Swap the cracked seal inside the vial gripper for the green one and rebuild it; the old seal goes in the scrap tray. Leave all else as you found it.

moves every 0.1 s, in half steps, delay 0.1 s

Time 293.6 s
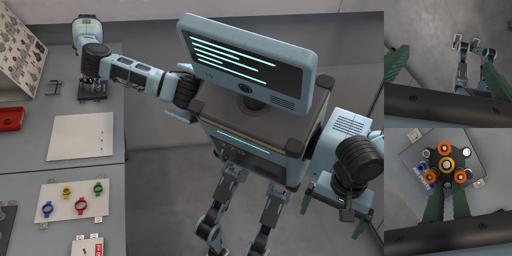C541 R402718585498598480400500509014e425661521 L586676372500600499416500554110e661622391

hold
R500500500500498500500
hold
hold
R503500500500540500500
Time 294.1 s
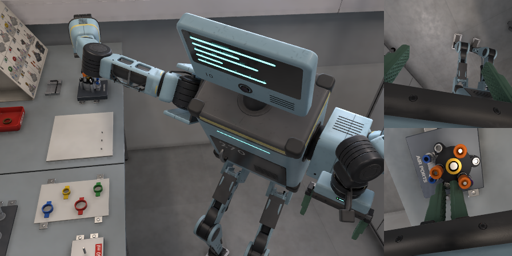C541 R401718585503598480401500484009e426662522 L586676372500600499416500554110e661622391

R503500500500574500500
R503500500500556500500
R501500498500520500500
R500500500
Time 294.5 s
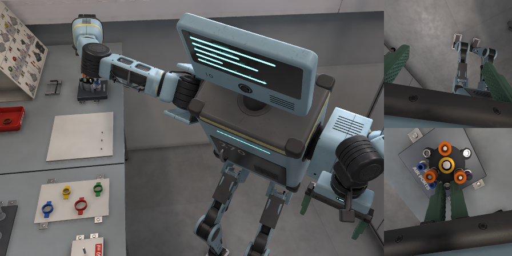C541 R402718585496598480402500519009e425661521 L586676372500600499416500554110e660622391

hold
R502500501500506500500
R503500500500540500500
R503500500500570500500
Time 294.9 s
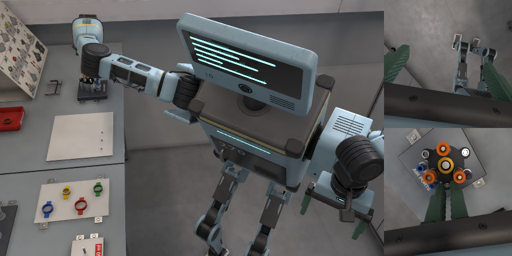C541 R402718585495598480402500522009e425661521 L586676372500600499416500554110e660622391

R503500500500552500500
hold
R501500498498502499500
hold
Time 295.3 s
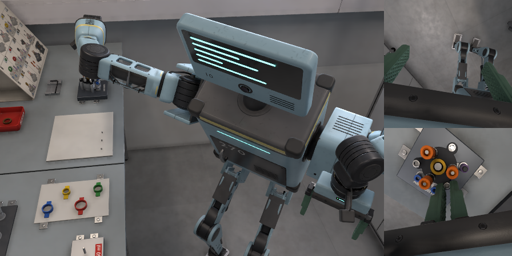C541 R402718585488598483415499553008e425660518 L586676372500600499416500554110e660622391

R501500498500506500500
R501502498500540500500
R503502497500570500500
R504502498498552499500
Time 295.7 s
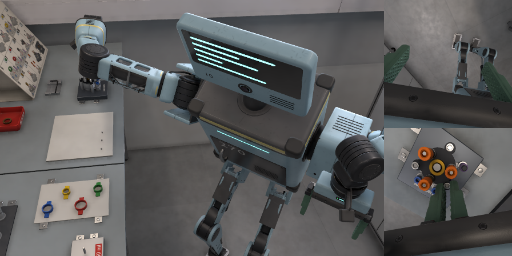C541 R402718585486598484423499564009e424660517 L586676372500600499416500554110e660622391

R501502498498520499500
hold
hold
R501502498500500500514
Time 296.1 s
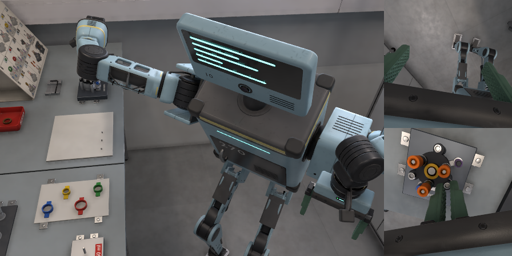C541 R402718585483598488440500580009e424659514 L586676372500600499416500554110e660622391

R501502498500500500505
R500500500
hold
R500494500
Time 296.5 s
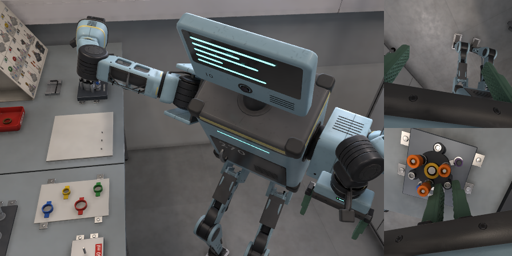C541 R403718584483598488440500580014e424659514 L586676372500600499416500554110e660622391

R505468504
R509442508500498500500
R510442503503490500500
R509458495506480499500
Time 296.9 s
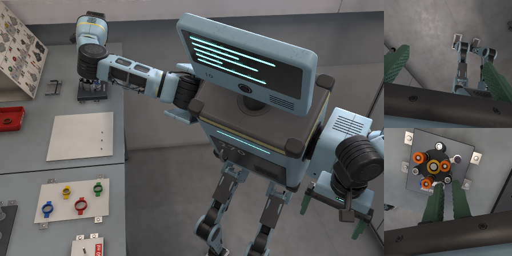C541 R404711585483598488440500580014e424658514 L586676372500600499416500554110e660622391

R507478485511460499500
R504492480517444496500
R503500477519436495500
R503502474520434498500
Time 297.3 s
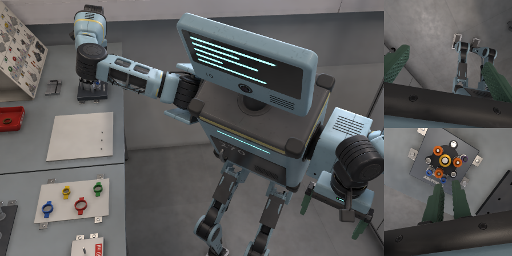C541 R405705583487599492420495560014e424657510 L586676372500600499416500554110e660622391

R503502474520434498500
R503502474518436497500
R503502474518436497500
R503502474520434498500
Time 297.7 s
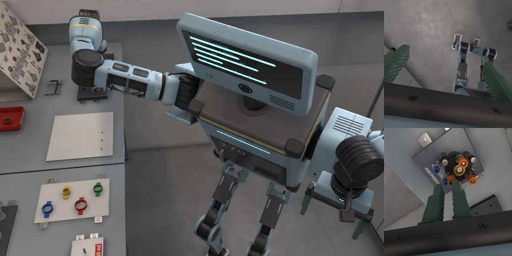C541 R406705577491600501401491514014e423656499 L586676372500600499416500554110e660622391

R502502476521434497500
R500502474519434495500
R500502474518436497500
R499502476517440498500
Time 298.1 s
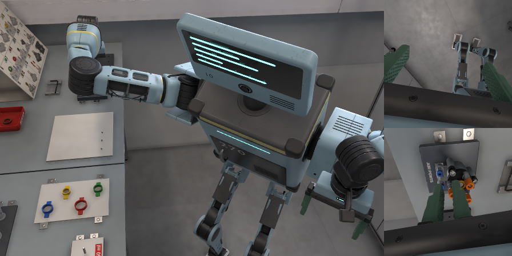C541 R406706572490599511407495464014e423656488 L586676372500600499416500554110e660622391

R500500484511462499500
hold
R500500500500498500500
R499500502
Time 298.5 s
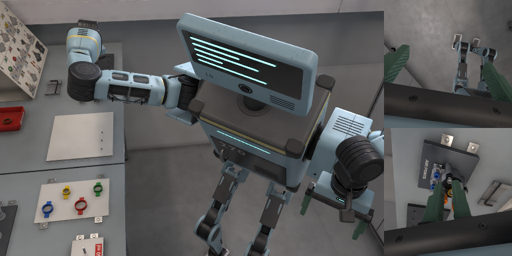C541 R406706568487598516421500439014e424656482 L586676372500600499416500554110e660622391

hold
R499504502
R496522505500502500500
R490540510
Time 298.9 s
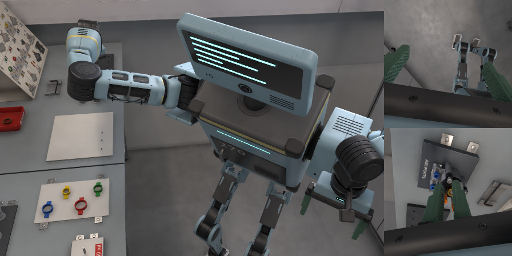C541 R406706568487598516421500438014e424656482 L586676372500600499416500554110e660622391

R490546510500502500500
R494542508
R496530505
R497520503
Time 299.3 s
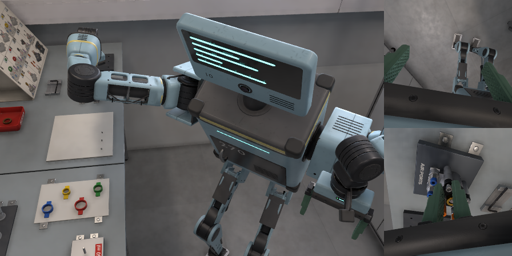C541 R404715570487598516420500439014e423659484 L586676372500600499416500554110e660622391

R499510502
hold
hold
R502498501505466494500
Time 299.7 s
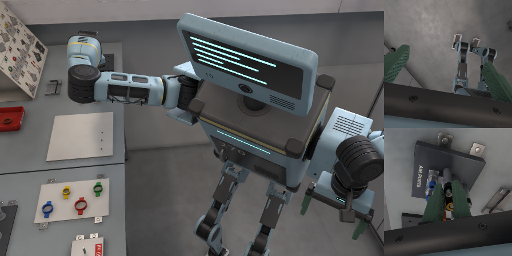C541 R403717571487598516420500439014e423660484 L586676372500600499416500554110e661622391

R503492503510432488500
R503492503510420485500
R502496501507434488486
R499498502500500500500
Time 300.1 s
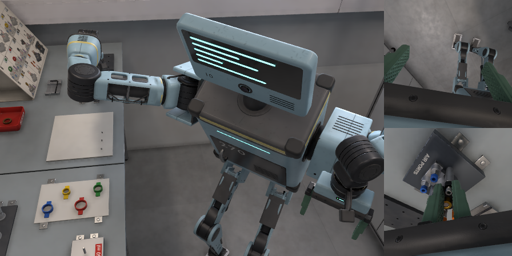C541 R404716571488598516456509410013e423659485 L586676372500600499416500554110e660622391

R498500499491572514500
R497500497488606518500
R497500497485612519500
R496500499485614519500
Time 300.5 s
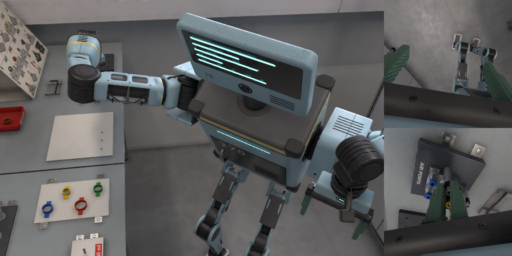C541 R403716571488598517418499443009e423660484 L586676372500600499416500554110e660622391

R496500499489598517515
R500500500499520504505
R502500501508436491500
R503500503511396483500
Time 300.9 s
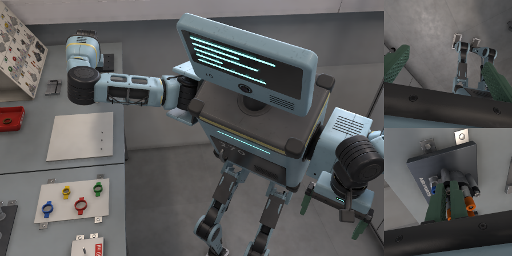C541 R403716570488598517403492477008e423661484 L586676372500600499416500554110e660622391

R505502504514390480500
R503500503515390481500
R503498503514392483487
R502498501506454492500
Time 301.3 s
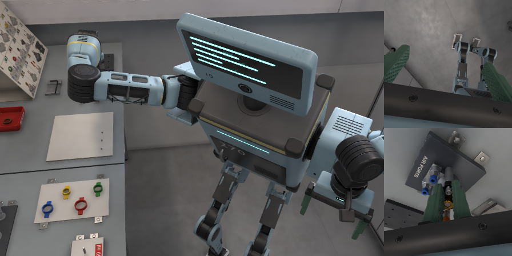C541 R404716571487598517450508414010e423660484 L586676372500600499416500554110e660622391

R500500500495544506500
R498500496487596515500
R497500497486610520500
R497500497486612520500
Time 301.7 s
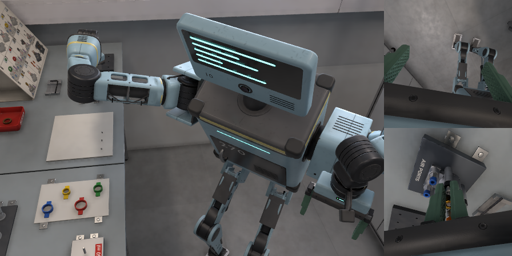C541 R404716571487598517425502434009e423660484 L586676372500600499416500554110e660622391

R496500499485610519500
R496500499490568512514
R500500500501482498505
R503502503511416486500
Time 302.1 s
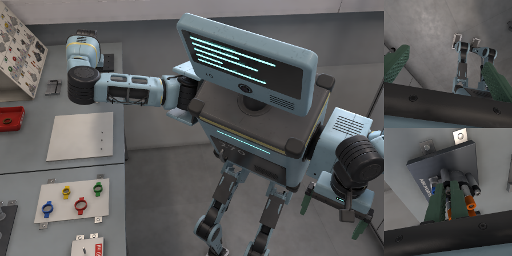C541 R403716571488598516401490487016e423661484 L586676372500600499416500554110e660622391

R503500503514392483500e503486500
R503500503514390483500
R503498503515390481500
R503500503513410485486
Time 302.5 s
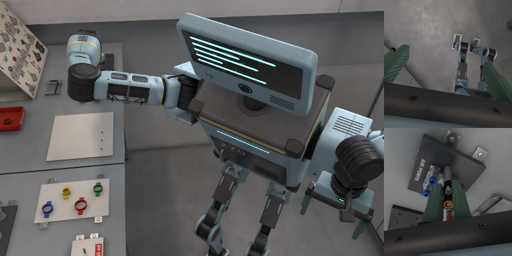C541 R404716571487598517440506420014e423659485 L586676372500600499416500554110e660622391

R500500500501490498500
R498502499491570511500
R497502497486606517500
R497502497485610519500
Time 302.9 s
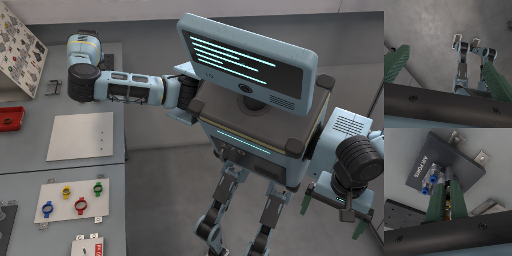C541 R404716571488598517434504425009e423659484 L586676372500600499416500554110e660622391

R497500497486610520500
R496500499488604518514
R498500499495536506505
R503500500505450491500
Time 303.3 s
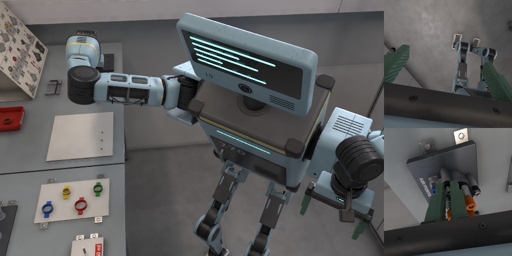C541 R403716571488598517401489490016e423661484 L586676372500600499416500554110e660622391

R503500503511402483500
R503500503514390483500
R503500503514390483500
R502500504515390481500
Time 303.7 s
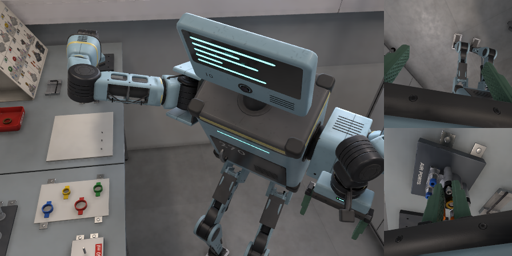C541 R404716571487598516431503428014e423659484 L586676372500600499416500554110e660622391

R500500503509440489486
R498500499496526505500
R498500496487588515500
R498500496485608519500
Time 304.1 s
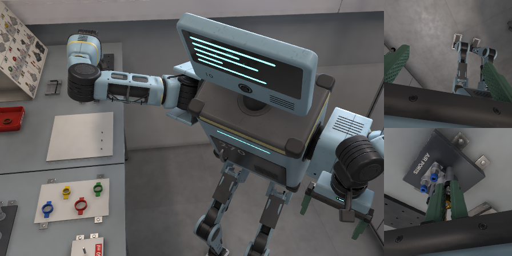C541 R404716571487598517443507418009e423659485 L586676372500600499416500554110e660622391

R497500497486610517500
R497500497488610518500
R498500499490584515515
R500500500499500502505
